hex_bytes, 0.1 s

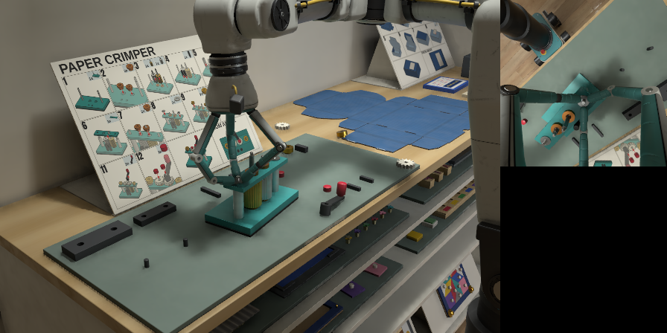R -23 410 824, 6 99 -8, -93 9 37, 14, tips 0 -12 167, 12 8 168, -13 8 167. Base. Camera 485, 0 40 92, 100 1 0

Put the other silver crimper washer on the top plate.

807801805800800800FFF800800800800800800800800800800800800
